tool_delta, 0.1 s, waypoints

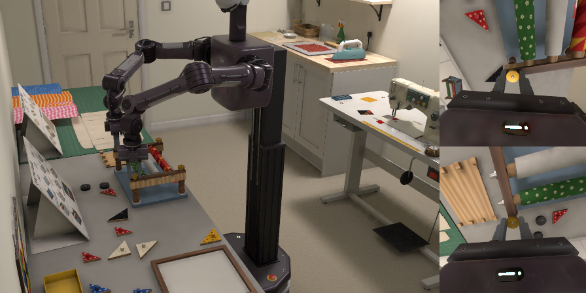R -438 859 1918, 0 100 0, 29 0 -96, 26. L -316 859 1645, 0 100 0, 99 0 16, 26. Base. Camera 997, 1 41 91, 100 -1 0

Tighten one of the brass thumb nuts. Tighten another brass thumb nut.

R500501500500501498516 L501498500501500499516 B499499500
